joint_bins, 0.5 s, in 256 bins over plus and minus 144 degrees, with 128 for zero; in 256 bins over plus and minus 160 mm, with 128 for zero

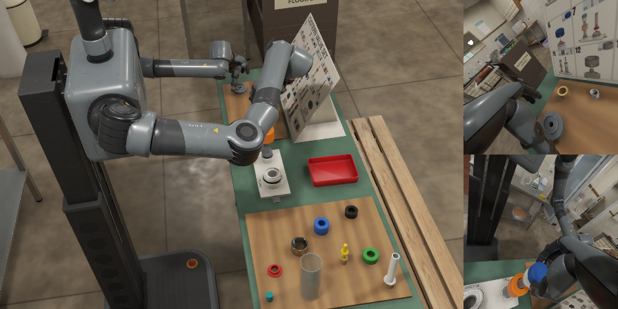R joints 71 24 -60 83 108 -85 -70, 483 94 242, 0 0 -100, -75 66 0, 35, tips 17 21 123, 26 73 125, 6 73 124, -13 40 64. L joints -13 39 -5 104 2 -73 75, 449 501 57, 0 0 -100, -52 -86 0, 96, tips 17 13 122, 29 -106 123, 6 -107 124, -13 -41 67. Torso joints 778. Base. Camera 283 -1166 1310, 4 71 -70, 99 -14 -8

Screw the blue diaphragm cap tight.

124 140 123 149 108 151 176 54 128 128 127 128 127 128 128 127 128 128 128 126 128 128 128 128 128 128 128 255 128 128 128 128 128 128 128 128 128 128 128 128 127 128 128 128
